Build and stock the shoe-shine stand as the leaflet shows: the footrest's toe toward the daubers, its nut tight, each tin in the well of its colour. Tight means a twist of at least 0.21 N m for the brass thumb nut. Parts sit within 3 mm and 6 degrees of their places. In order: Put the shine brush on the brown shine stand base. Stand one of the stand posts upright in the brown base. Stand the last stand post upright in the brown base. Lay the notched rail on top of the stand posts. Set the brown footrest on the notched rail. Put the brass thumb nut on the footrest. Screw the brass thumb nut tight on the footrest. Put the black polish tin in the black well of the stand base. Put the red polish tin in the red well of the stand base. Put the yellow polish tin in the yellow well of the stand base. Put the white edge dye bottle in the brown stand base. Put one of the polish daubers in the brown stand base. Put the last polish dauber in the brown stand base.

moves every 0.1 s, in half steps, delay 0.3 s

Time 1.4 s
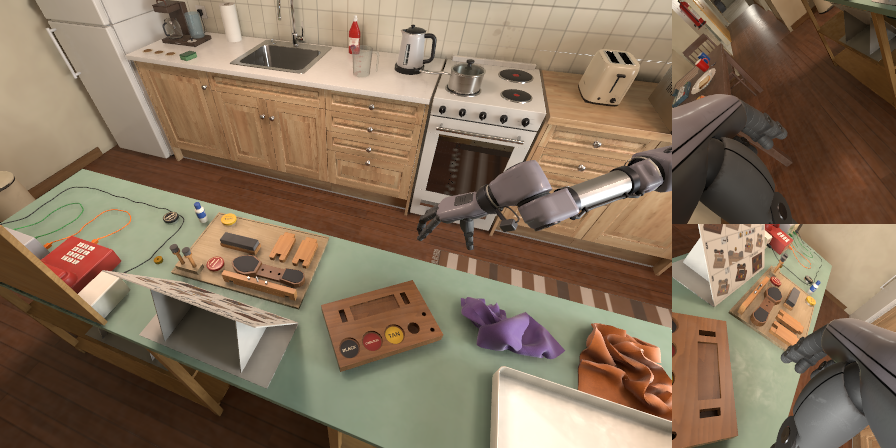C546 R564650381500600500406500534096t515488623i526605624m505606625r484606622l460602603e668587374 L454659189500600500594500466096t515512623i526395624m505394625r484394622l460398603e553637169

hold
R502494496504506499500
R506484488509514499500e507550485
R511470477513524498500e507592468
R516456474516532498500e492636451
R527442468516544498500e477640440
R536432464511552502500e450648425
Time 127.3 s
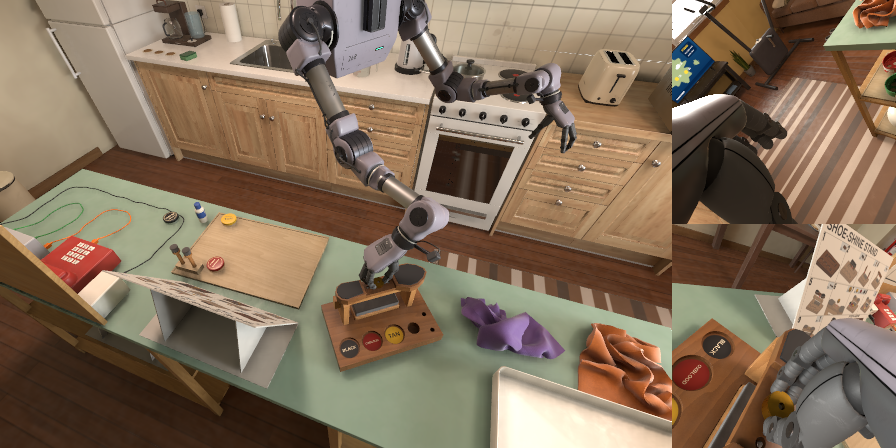C546 R525681372500600500401500483019t515530624i522563625m505563625r488543556l472540551e512626448 L686659504500600500433500574096t515512623i526395624m505394625r484394622l460398603e608637568

R500498500500494500500t502513496i499491497m500494497
R500492500500456500500t500505499i500497499m500498499
R500486500500412500500t499500500i500500501m500500501
R500490503500390500500t499500500i500501500m500501500
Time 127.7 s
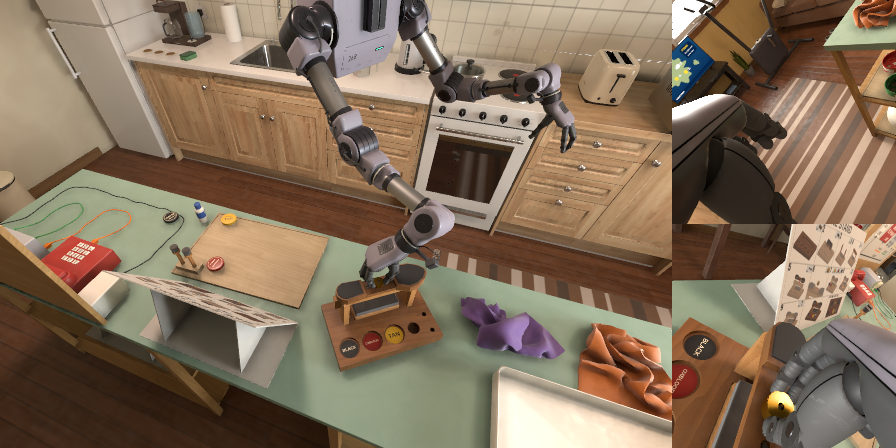C546 R525681372500600500401500487020t515529624i522564625m505563625r488543556l472540551e512626448 L686659504500600500433500574096t515512623i526395624m505394625r484394622l460398603e609637568

R500494500500386500500
R500498500500382500500t500500499i500500499m500501499
R500500500500384500500t500497500i500502500m500503500
R500500500499384498500t500494500i501507500m500507500r500499503l500499502
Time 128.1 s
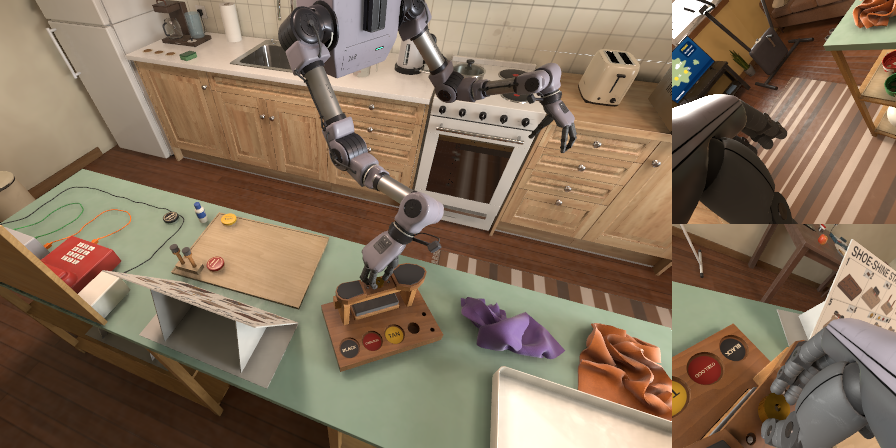C546 R525680372500600501426500433023t515528624i522565626m505565626r488543556l472540551e500641460 L686659504500600500433500574096t515512623i526395624m505394625r484394622l460398603e609637568

R500500500500384497500t500494500m500508500r500499505l500498505
R498498501500382497500t500496500m500505500r500499505l501498505
R499498498500384497500m500501500r500499506l500499505
R500500500500382497500r500499505l500500504
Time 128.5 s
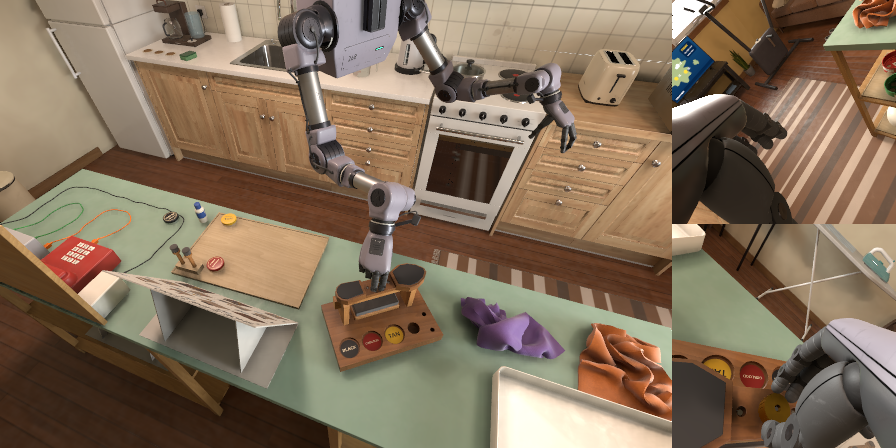C546 R525680372499600501499501400031t515524624i523570626m505570625r488542557l472539552e482647465 L686659504500600500433500574096t515512623i526395624m505394625r484394622l460398603e609637568

R499500498500382497500r500499504
R499498498502382496500l500500501
R499498498503386498500
R499504498503384498500
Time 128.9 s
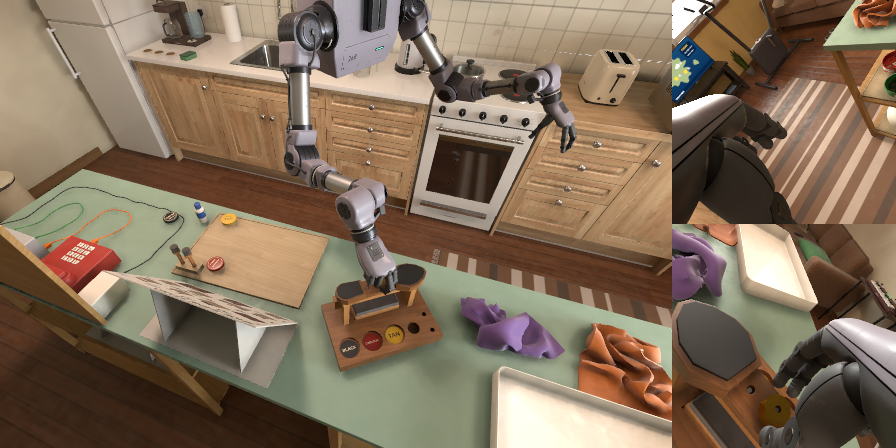C546 R525680373498600500574501433037t515521624i523573626m505572625r489541564l473538559e465643455 L686659504500600500433500574096t515512623i526395624m505394625r484394622l460398603e609637568

R500510497503390498500
R502508499502428496500
hold
R498502504503496500500
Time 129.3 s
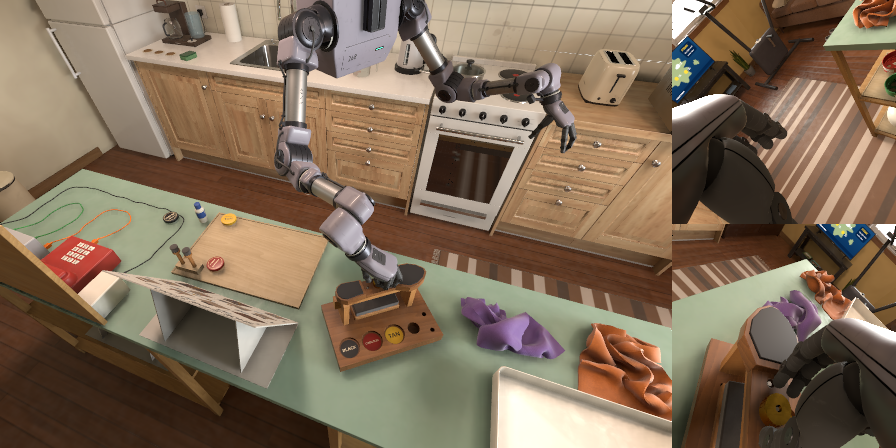C546 R525681372498600499600502498037t515521624i523573626m505572625r489540566l473538559e468635443 L686659504500600500433500574096t515512623i526395624m505394625r484394622l460398603e608637568

hold
hold
Rt500501500i500497499m500499500
Rt500504500i499494499m500495500
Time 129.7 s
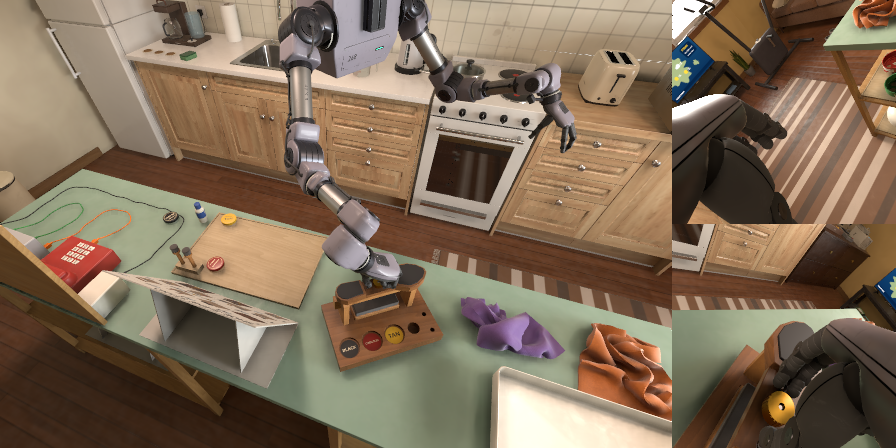C546 R525682372500600500596500529037t515521624i523573626m505572625r489540566l473538559e475629437 L686659504500600500433500574096t515512623i526395624m505394625r484394622l460398603e608637568

Rt500508500i499491500m500492500
Rt500510500i499491500m500490500
Rt500505500i500497500m500495500
Rt501500500m500501500
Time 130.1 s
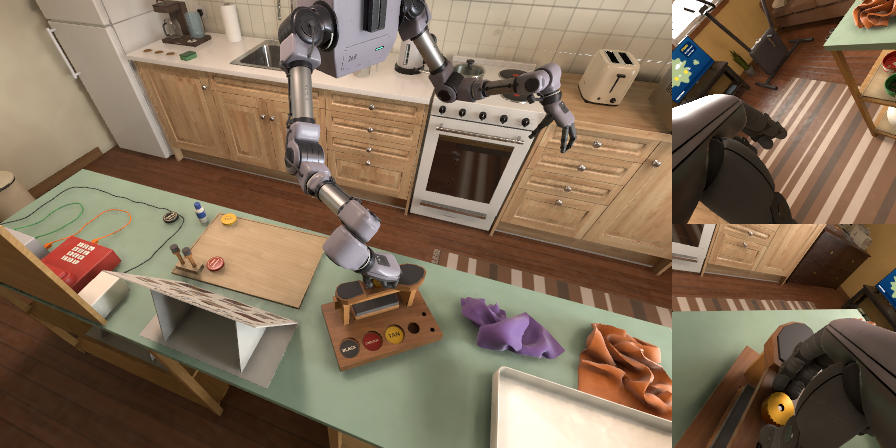C546 R525682372500600500596500529028t515525624i522567625m505567625r489540566l473538559e475629437 L686659504500600500433500574096t515512623i526395624m505394625r484394622l460398603e609637568

Rt502515496i499492498m500494497r500500499l500500499
Rt503530489i499484495m500486494r500500497l500500497
R500500500500506500500t505539482i498479492m500482491
R500500500498540501500r500500497l500500498
R500500500498578501500t505538482i498478492m500481491r500500497l500500498
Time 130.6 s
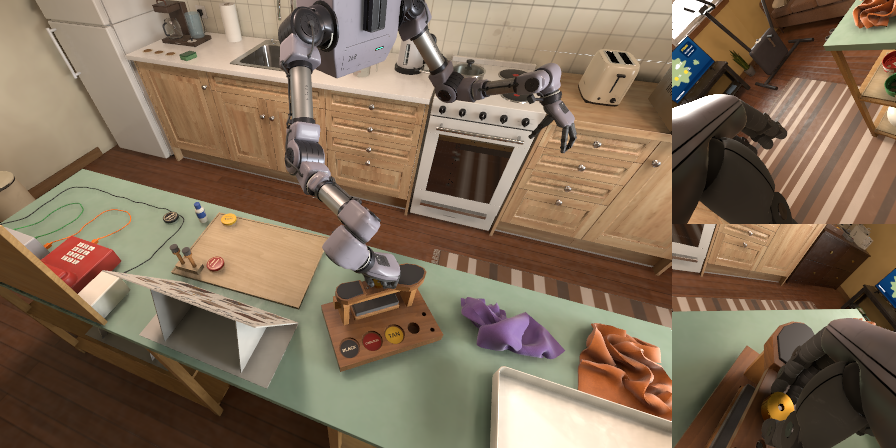C546 R525682372500600501596500529021t515528624i522564625m505563625r489540565l473538559e475629437 L686659504500600500433500574096t515512623i526395624m505394625r484394622l460398603e609637568

R498500501500600500500t505536483i498479492m500482492l500500498
R500500500499604498500t505534485i498481493m500483493r500500497l500500498
R503500500497606500500t505530488i499483494m500485494l500501498
R503500500497602500500t505527490i499485495m500486494r500501497l500501498
